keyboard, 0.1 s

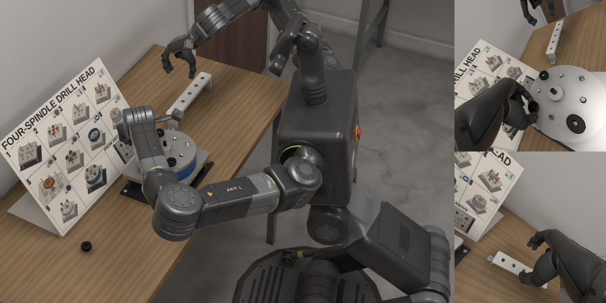R -142 1209 1633, 0 100 -1, -88 0 47, 59, tips 15 10 124, 24 84 125, 6 84 125, -10 40 66, -22 39 60. L -234 1261 1348, 0 100 0, 32 0 -95, 12, tips 13 -28 124, 17 -64 126, 7 -44 75, -10 -41 67, -21 -40 60. Camera 1391, 0 68 73, 100 0 0

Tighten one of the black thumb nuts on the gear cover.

L> x12 thumb -1 -2 0 index 2 1 0
